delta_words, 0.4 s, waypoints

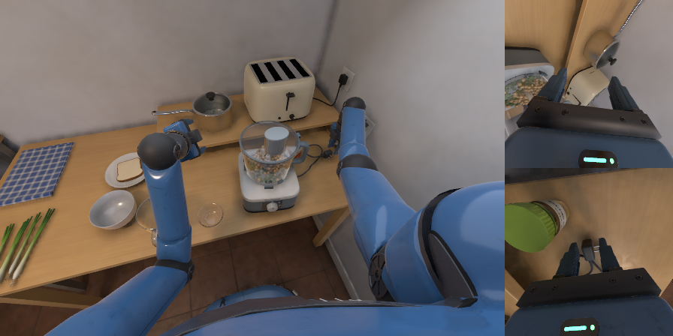R 378 672 634, 0 100 0, 34 0 -94, 38. L -178 426 452, 4 58 81, -38 -74 55, 78. Base. Camera 726, 0 79 61, 100 0 0

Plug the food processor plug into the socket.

R right 2 down 34 tipaway 0 L right 0 B500500500
